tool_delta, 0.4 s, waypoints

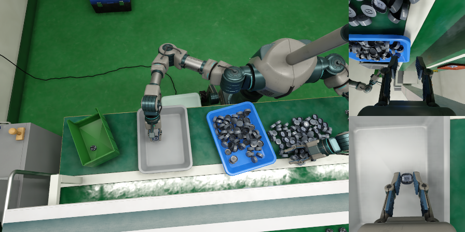R -91 1036 236, 4 88 -47, -100 1 -8, 28. L 520 960 133, -63 76 -15, 24 0 -97, 40. Base. Camera 1079, 0 95 32, 100 0 0

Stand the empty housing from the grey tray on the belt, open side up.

R506499492500500500492 L500500500500500500500 B500500500
